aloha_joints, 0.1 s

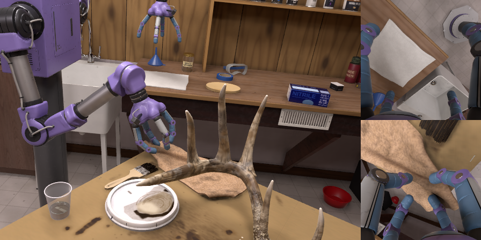R joints 10 7 121 51 -129 -81, 581 -294 37, 47 -4 -88, -56 75 -34, 53, tips 0 -36 179, 36 0 179, 0 36 179, -37 0 179. L joints 0 139 117 -68 83 -96, 444 406 298, 0 0 -100, 0 -100 0, 195, tips 0 110 179, 110 0 179, 0 -110 179, -110 0 179. Camera 698 -1289 583, -5 91 -41, 99 10 9
[-0.004, 2.425, 2.034, -1.190, 1.449, -1.670, 1.00, 0.000, 0.110, 0.179, 0.110, 0.000, 0.179, 0.000, -0.110, 0.179, -0.110, 0.000, 0.179, 0.168, 0.129, 2.119, 0.894, -2.254, -1.416, 0.27, 0.000, -0.036, 0.179, 0.036, 0.000, 0.179, 0.000, 0.036, 0.179, -0.037, 0.000, 0.179]

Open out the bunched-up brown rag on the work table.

[-0.004, 2.425, 2.035, -1.191, 1.450, -1.670, 1.00, 0.000, 0.110, 0.179, 0.110, 0.000, 0.179, 0.000, -0.110, 0.179, -0.110, 0.000, 0.179, 0.163, 0.129, 2.122, 0.892, -2.252, -1.417, 0.22, 0.000, -0.032, 0.179, 0.032, 0.000, 0.179, 0.000, 0.031, 0.179, -0.032, 0.000, 0.179]
